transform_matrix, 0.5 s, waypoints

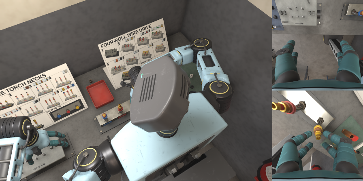R 339 -66 145, 0 0 -100, 63 -77 0, 27, tips 19 -22 131, 19 22 131, -19 21 131, -19 -21 131. L 244 374 333, 0 0 -100, 0 -100 0, 112, tips 19 66 131, 19 -66 131, -19 -66 131, -19 66 131. Base. Camera -88 165 1079, 45 -23 -86, -49 -87 -2
right matrix: 0.775 0.632 0.001 0.339 0.632 -0.775 0.001 -0.066 0.002 0.000 -1.000 0.145; gripper: 0.027; thumb: 0.019 -0.022 0.131; index: 0.019 0.022 0.131; middle: -0.019 0.021 0.131; ring: -0.019 -0.021 0.131
left matrix: 1.000 0.000 -0.002 0.244 0.000 -1.000 -0.002 0.374 -0.002 0.002 -1.000 0.333; gripper: 0.112; thumb: 0.019 0.066 0.131; index: 0.019 -0.066 0.131; middle: -0.019 -0.066 0.131; ring: -0.019 0.066 0.131
base: 0.000 0.000 0.000

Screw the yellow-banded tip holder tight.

right matrix: -0.089 0.996 -0.001 0.354 0.996 0.089 -0.001 -0.074 -0.001 -0.001 -1.000 0.145
left matrix: 1.000 0.000 -0.001 0.244 0.000 -1.000 -0.001 0.374 -0.001 0.001 -1.000 0.333
